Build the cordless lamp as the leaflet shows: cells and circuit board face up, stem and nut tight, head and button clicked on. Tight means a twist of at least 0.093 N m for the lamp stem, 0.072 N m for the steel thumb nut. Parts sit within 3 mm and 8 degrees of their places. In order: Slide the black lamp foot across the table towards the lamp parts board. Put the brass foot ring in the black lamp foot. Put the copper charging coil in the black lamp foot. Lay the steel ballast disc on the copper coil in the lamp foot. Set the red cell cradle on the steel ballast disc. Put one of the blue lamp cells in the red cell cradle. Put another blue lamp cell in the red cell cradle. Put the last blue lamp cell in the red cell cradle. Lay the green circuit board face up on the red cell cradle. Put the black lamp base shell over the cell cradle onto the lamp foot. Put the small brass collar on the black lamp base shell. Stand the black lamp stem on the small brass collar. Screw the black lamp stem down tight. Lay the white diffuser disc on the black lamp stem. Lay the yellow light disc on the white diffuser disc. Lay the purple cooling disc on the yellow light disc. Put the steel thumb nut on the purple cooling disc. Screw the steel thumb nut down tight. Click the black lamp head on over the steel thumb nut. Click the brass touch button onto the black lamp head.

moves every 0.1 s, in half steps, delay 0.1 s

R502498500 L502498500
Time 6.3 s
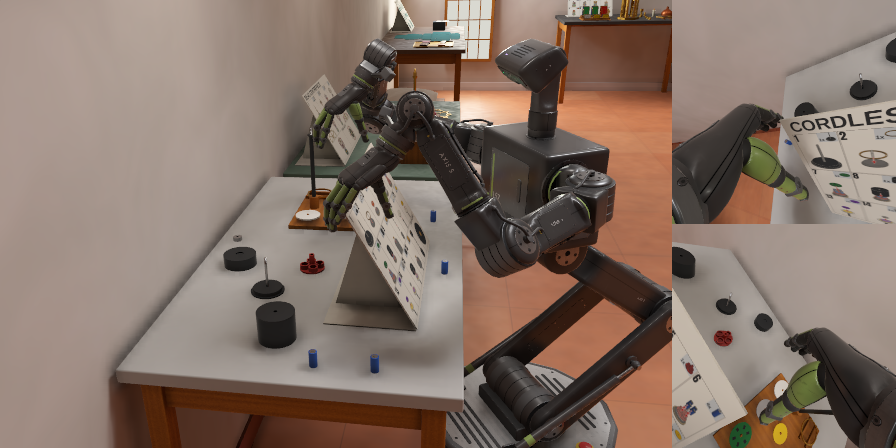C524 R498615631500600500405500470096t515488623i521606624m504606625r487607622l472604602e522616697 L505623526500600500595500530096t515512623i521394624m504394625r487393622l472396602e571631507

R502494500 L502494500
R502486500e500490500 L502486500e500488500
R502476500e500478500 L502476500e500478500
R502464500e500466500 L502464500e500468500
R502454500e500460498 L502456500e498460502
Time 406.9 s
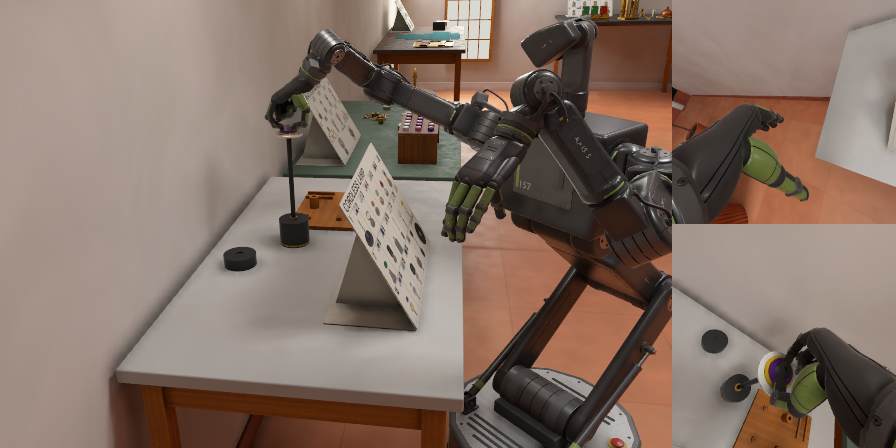C524 R465608631500600500400500508013t518527606i518566608m507544563r490541557l478541551e527593685 L551609486500600500582500558096t515512623i521394624m504394625r487393622l472396602e619618488

R500500500498396501500t499496500l500499503e514522533
R499500498498394501500i499501500m500500506r500500506l500498506
R500496497498394501500i500499500m499500505r500500505
R500498497498396501500m499500504l500500503
R500496497498396501500m500500503r500500502l501500502
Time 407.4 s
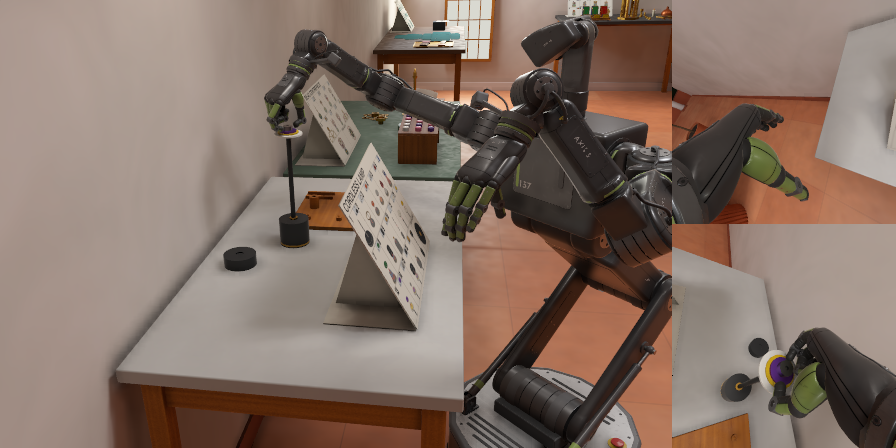C524 R465608632501600500436501423021t517522606i517572607m506543572r490540564l478539558e528599691 L551609486500600500582500558096t515512623i521394624m504394625r487393622l472396602e620618488

R502496496500396500500
R503496495498412501500t500505500i500495500r500500501
R505498496498450501500l500500501
R503498500i500495500
Rt500502500i500495500
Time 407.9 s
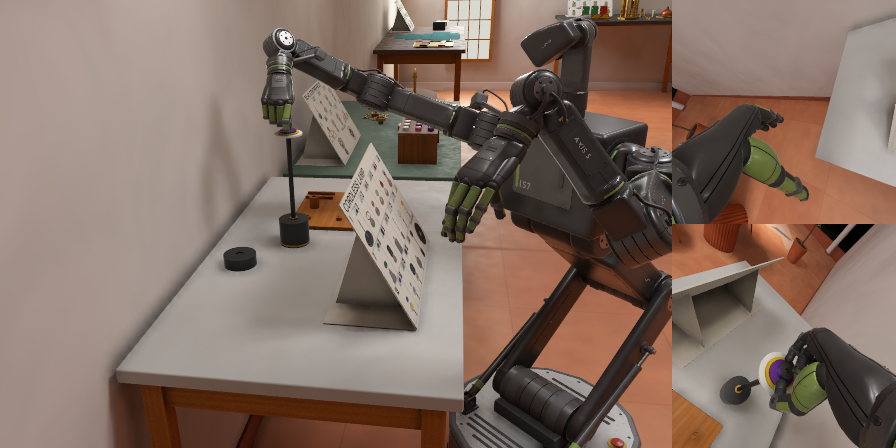C524 R464608631501600499501499400015t517526606i517567608m507543574r490540566l479539559e522596677 L551609486500600500582500558096t515512623i521394624m504394625r487393622l472396602e620618488

hold
Rt500502500i500500501
Rt500503500i500501500
Rt500503500
Rt500503498i501494497l500500499
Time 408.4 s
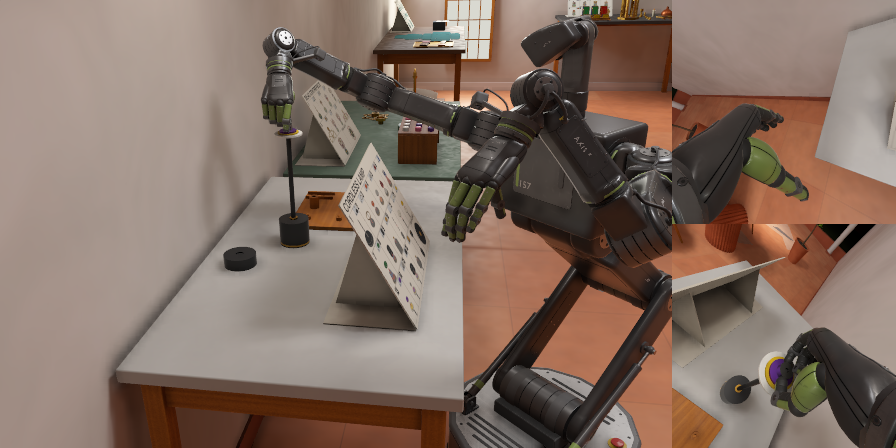C524 R464608631500600500501500400010t517529606i517566608m507543574r490540566l479539560e521596676 L551609486500600500582500558096t515512623i521394624m504394625r487393622l472396602e620618488

Rt502512494i503485493m500500497r500500497l500500498
Rt503519489i505478487l501500497
Rt503520490i504480488m500500497
Ri504480489m500500497r500500497l501501497
Rt502517492i503482491m500500497
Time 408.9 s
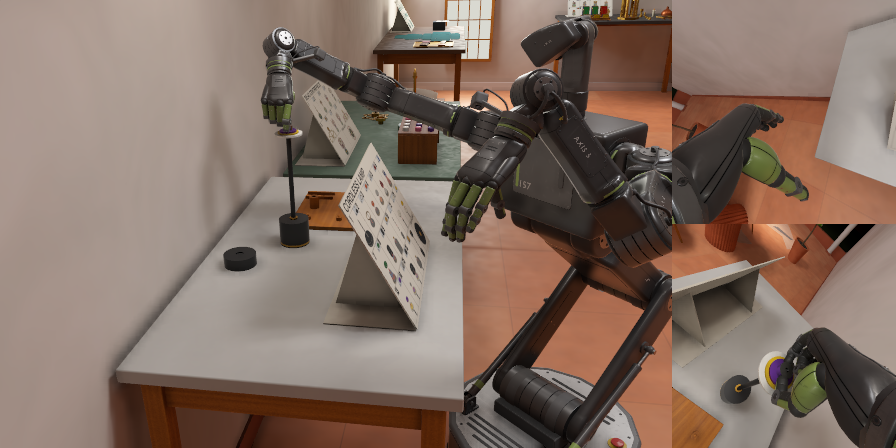C524 R464608631500600500501500400008t517530606i518564608m507543571r491540563l479539557e521596676 L551609486500600500582500558096t515512623i521394624m504394625r487393622l472396602e620618488

Rt502515492i503483491m500500497r500500497l500500498
Rt502513494i501486493m500500497r499500497l500500498
Rt503510495i494490494m500500497l500500498
R504498499500502500500t504507497i492492496m500500497r500501497l500501498
R504500502500522500500t504505498i497493497m500500497r500501498l500501498
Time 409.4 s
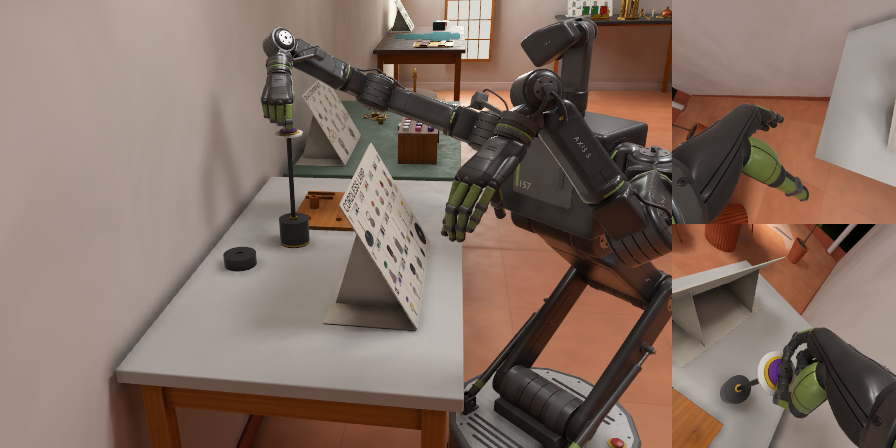C524 R464608631500600500501500400008t516531606i521563608m507543566r490540559l479540553e521596676 L551609486500600500582500558096t515512623i521394624m504394625r487393622l472396602e620618488

R503502503500546500500t503503498i499494497m500501498r500501498e522510552
R503504503500572500500t502502498i501496498r500501499l500501499
R505504503500590500500t501501499m500501500r500502500
R505504503500598500500m500500502r500501501l500500501
R504502502500600500500t500504499i501493498m500500501
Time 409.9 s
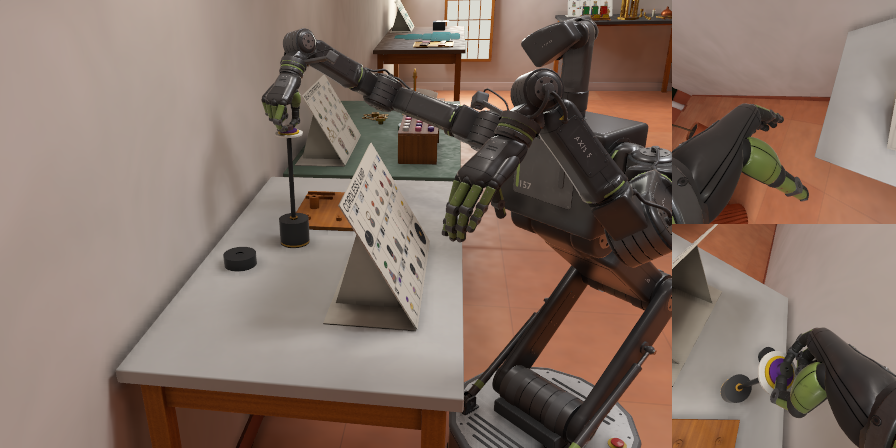C524 R465609631501600500446500416009t519530606i518564608m507544564r490542557l478541551e527598688 L551609486500600500582500558096t515512623i521394624m504394625r487393622l472396602e620618488

R503502500500600500500t500507497i501491497r499500500
R504502499501600502500t500508496m500501499l500500499e504486499
R506502501501600502500r500501499
R506502501500600500500t501507497m500501499r500501499l500501499
R506502501500586500500m500500499r500501499
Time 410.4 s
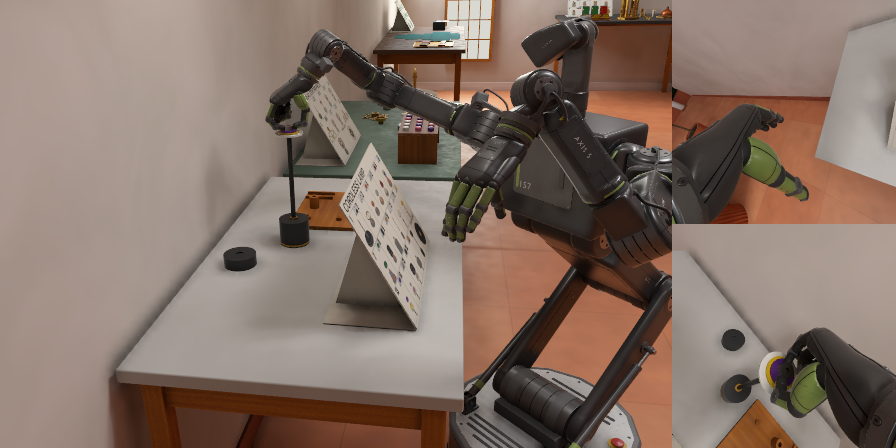C524 R465609631500600499400500491009t518530606i518563608m507545564r490543557l478541551e529597690 L551609486500600500582500558096t515512623i521394624m504394625r487393622l472396602e619618488

R503502500503568500500t500506498i501493498
R503498500502542499500t500502499i501497499
R504494499t500499500i500501500m500500501l500499500
R504494502500468500500t500497501i500503500e508502519
R501494502500422500500t499495501i499505500
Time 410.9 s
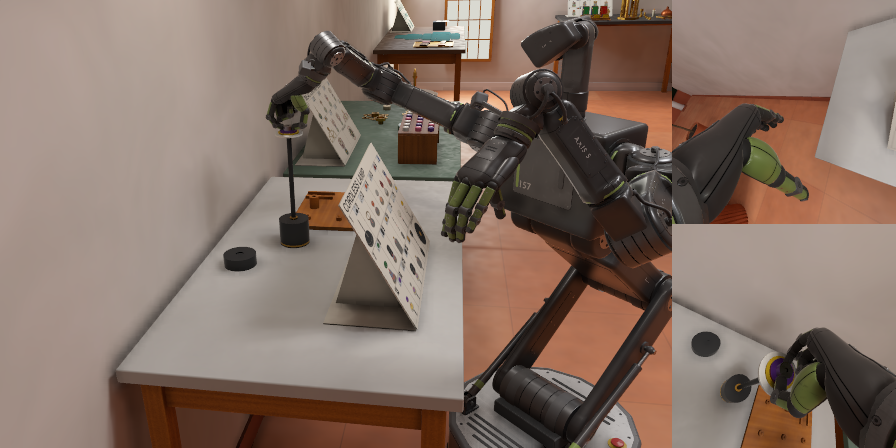C524 R465608631500600500404500529010t519530606i518565608m507545564r490543556l478542551e526592683 L551609486500600500582500558096t515512623i521394624m504394625r487393622l472396602e619618488

R501496502500400500500t499492500i499507500m500499504r500498504l501498502
R500500500498396501500t499495499i499507499m500499507r500499504l501498505
R499500498498396501500i499503500m500499507r500498506l501500504
R499498498498396501500t499500500m500500506r500500504l501500503
R499496498498396501500i500499500r500500503e489498483
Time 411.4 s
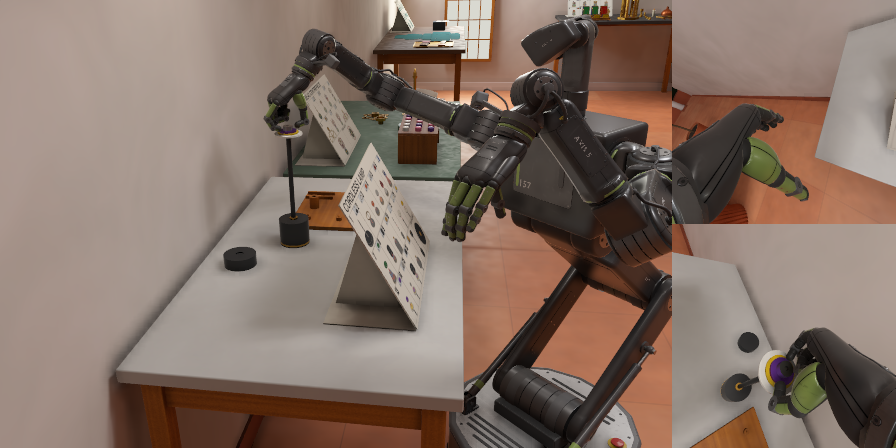C524 R465609631501600500418501443021t517522606i517573608m507544571r490541562l478540555e529599692 L551609486500600500582500558096t515512623i521394624m504394625r487393622l472396602e620618488

R500496497498396501500i500499500r500500502l500500502
R503494497498396501500m500500501r500500502l500500502
R503498497498400501500t501504500i501495500r500499503l500499503
R503498497498434501500t501505500
R503498497498474501500i501495500r500499501
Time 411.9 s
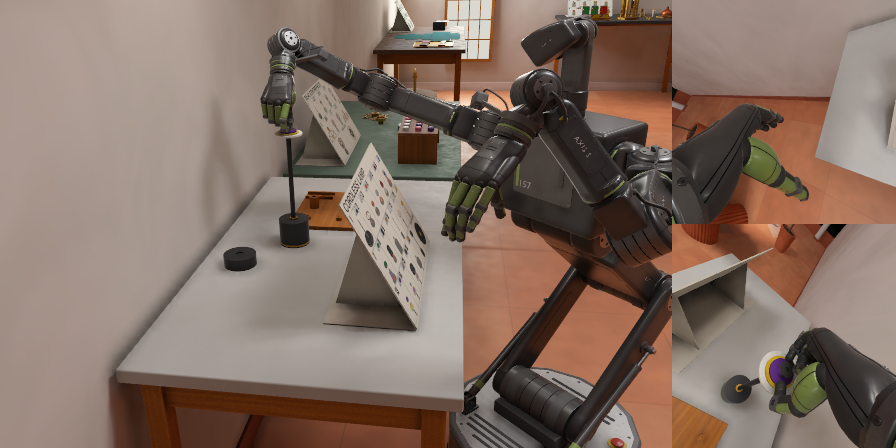C524 R464608631501600499495499400017t517524606i517569608m507544574r490541566l478539559e523596680 L551609486500600500582500558096t515512623i521394624m504394625r487393622l472396602e620618488

R504496502501496502500t500502500i500495500
Rt500501500i500496500
Rt500501500i500499500
R502498499500500500500t500503500i500501500
Rt500502499i501497499
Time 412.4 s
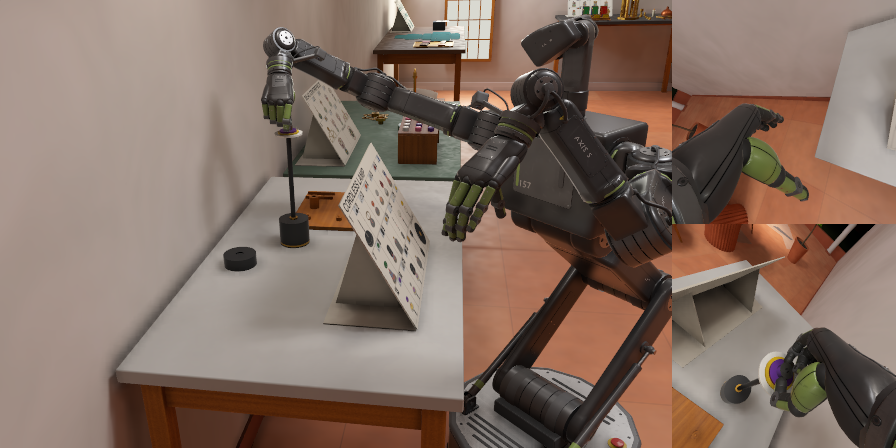C524 R464608631500600500501500400011t518528606i517566608m507544574r490540566l478539560e522595676 L551609486500600500582500558096t515512623i521394624m504394625r487393622l472396602e620618488

Rt501508497i502490496m500500498r500500498l501501498
Rt501510495i502487494m500500497r500500497
R503496500500502500500t501509496i502489495m500500497l501501497
R504498502500522500500m500500497r500500497
R504500502501548502500t500508497i501490496m500500497r500500497l501500498e518510550
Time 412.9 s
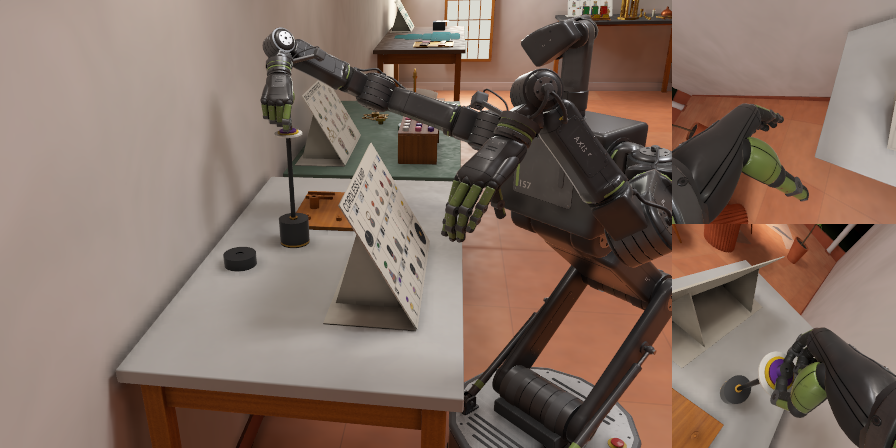C524 R464608631501600500499500400010t518529606i518564608m507544571r490540563l479540557e522596676 L551609486500600500582500558096t515512623i521394624m504394625r487393622l472396602e620618488

R505502503501572502500i501490496m500500497l500500498
R505504503500590500500t500509496m500500497r500500497l500500498
R503504503499598498500t501510496i502489495m500500497l500500498
R503504503500600500500i502488495m500500497r500501497l500501498e522500534
R504504502500600500500t501511495i502487494m500500497r500501497l500501498
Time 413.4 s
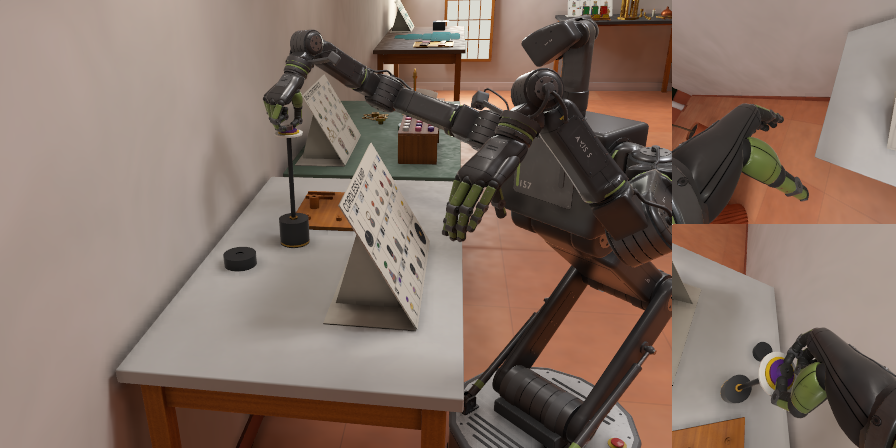C524 R464608631500600499432500427009t517530606i518564608m507544566r490540559l479540554e528599690 L551609486500600500582500558096t515512623i521394624m504394625r487393622l472396602e620618488

R506504501500600500500t501512495l500501498
R506504501502600499500m500501498r500501498
R506504501502598499500t501511495l500501499
R506502501500586500500r500501499
R506502501503568500500t501509496i502490495e488474463
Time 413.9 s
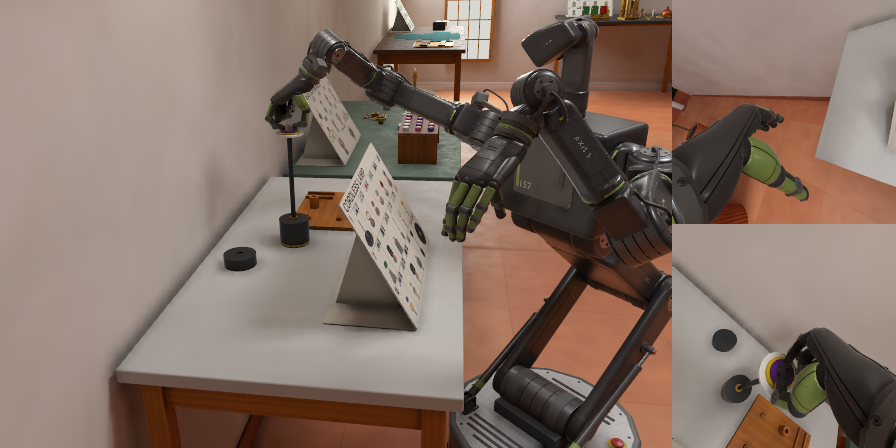C524 R465608631500600499400500507010t518530606i518564608m507545563r490542556l478541551e528595688 L551609486500600500582500558096t515512623i521394624m504394625r487393622l472396602e619618488

R504498502502542499500t500503499i501496499
R504494502502516499500t500499500i500501500l500499500
R503494500502468499500t499497500i499503500r500499500
R503494500500422500500t499494501i499505499
R501496502500400500500t499493501i499507499m500499505r500500503l501499504
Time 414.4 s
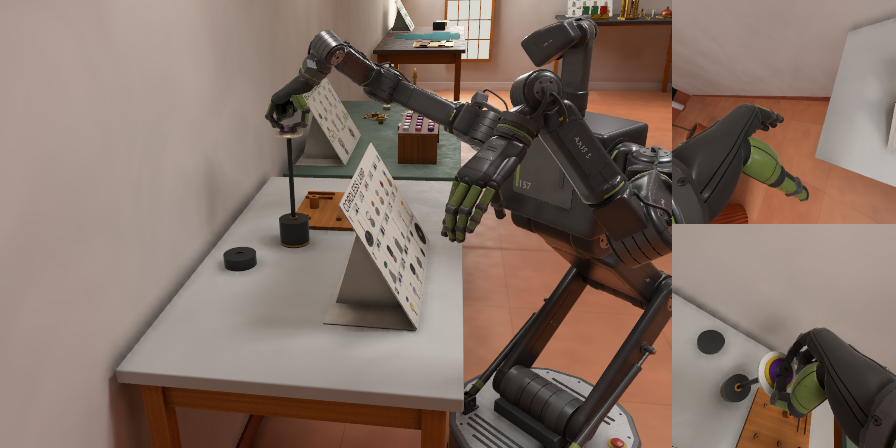C524 R465608631500600500401500515013t518528606i517567608m507545563r490542556l478541551e527592685 L551609486500600500582500558096t515512623i521394624m504394625r487393622l472396602e620618488

R501498502498396501500t499496500i499506499m500499506r500499504l501499503e515526537
R499500498498396501500i500503500m500500506r500499507l501499506
R499498498498396501500i500500501m500500506
R500498497498396501500m500500505r500500504l500499504
R500496497498396501500i500499500l500500502
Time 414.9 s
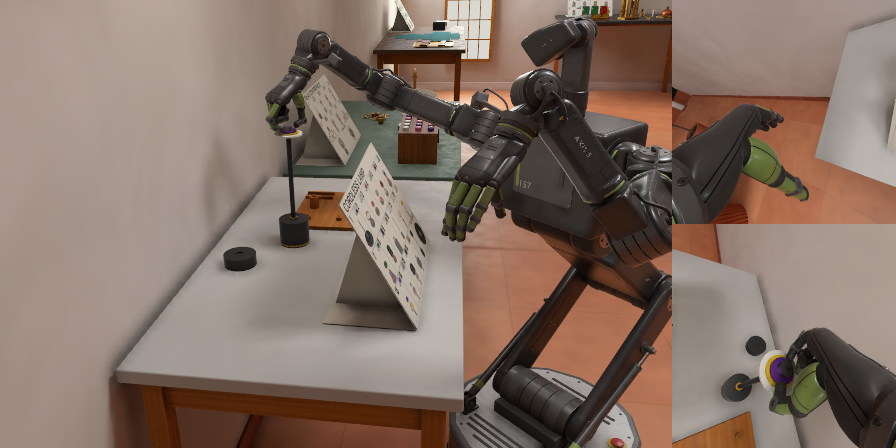C524 R465608631501600500430501428021t517523606i517572608m507544571r491540563l479539557e529599692 L551609486500600500582500558096t515512623i521394624m504394625r487393622l472396602e620618488

R500496497500396500500m500500502r500500502l500500502
R502498496500400500500t501504500i501495500e468474420
R505498496498432501500t501505500
Ri501495500
Ri500495500
